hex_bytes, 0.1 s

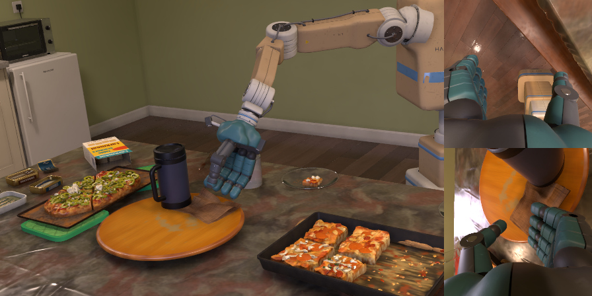R -67 608 1564, -49 78 -38, 26 55 80, 51, tips 0 -39 181, 43 37 184, 14 37 184, -14 37 184, -43 37 184. L 1079 634 1456, 0 100 2, -99 0 -13, 156, tips 0 97 180, 43 -93 183, 14 -93 183, -14 -93 183, -43 -93 183. Camera 728, -3 31 95, 100 9 0

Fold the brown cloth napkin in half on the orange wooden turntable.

80281F7D17F481E797A018007AE800800846801800846801800846801800846801800800800800800800000800800800800800800800800800800800800800800800
